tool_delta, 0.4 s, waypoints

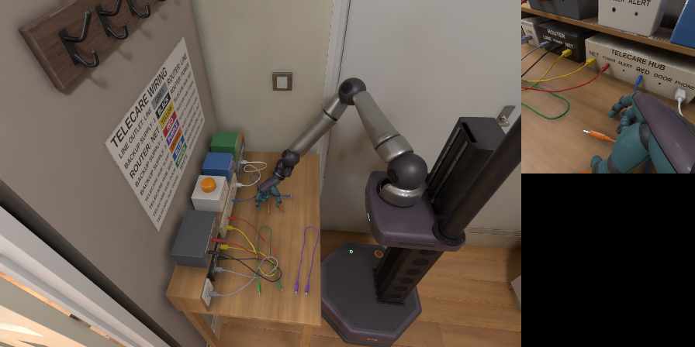R -32 1026 756, 3 86 -51, -100 0 -7, 45, tips 15 6 121, 15 88 124, 7 44 74, -10 41 66, -21 39 59. Base. Camera 1845, -5 73 68, 100 6 0

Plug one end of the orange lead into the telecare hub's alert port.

R500499524501500499471t502524486i501482484r500500499l500501500 B500500500
